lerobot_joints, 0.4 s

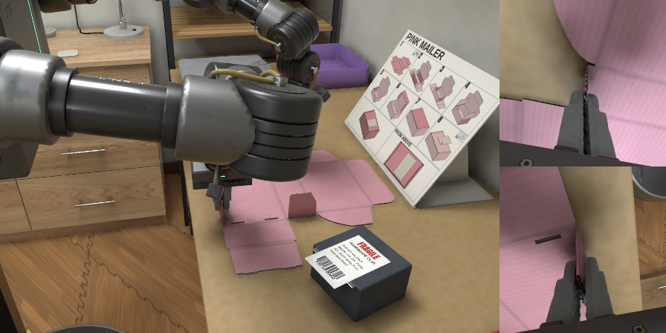R joints 81 16 -100 111 -66 -15 96, 427 -31 41, 2 26 -97, -100 9 0, 7. L joints 94 3 -127 57 -65 28 -36, 611 144 51, -12 1 -99, -5 -100 0, 2. Torso joints 715. Base. Camera 306 -772 585, 20 83 -52, 97 -24 0
{"right_j1.pos": 81.0, "right_j2.pos": 15.9, "right_j3.pos": -100.1, "right_j4.pos": 110.9, "right_j5.pos": -66.1, "right_j6.pos": -14.7, "right_j7.pos": 96.4, "right_grip.pos": 6, "left_j1.pos": 93.7, "left_j2.pos": 3.1, "left_j3.pos": -126.8, "left_j4.pos": 57.2, "left_j5.pos": -64.6, "left_j6.pos": 27.9, "left_j7.pos": -36.0, "left_grip.pos": 2, "t1.pos": 714.6, "forward.pos": 0.0, "left.pos": 0.0, "turn_left.pos": 0.0}

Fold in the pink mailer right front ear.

{"right_j1.pos": 81.1, "right_j2.pos": 15.7, "right_j3.pos": -100.0, "right_j4.pos": 110.9, "right_j5.pos": -66.2, "right_j6.pos": -14.7, "right_j7.pos": 96.7, "right_grip.pos": 5, "left_j1.pos": 93.5, "left_j2.pos": 15.4, "left_j3.pos": -114.5, "left_j4.pos": 84.4, "left_j5.pos": -63.5, "left_j6.pos": -2.3, "left_j7.pos": -23.3, "left_grip.pos": 4, "t1.pos": 714.5, "forward.pos": 0.1, "left.pos": 0.0, "turn_left.pos": 0.0}
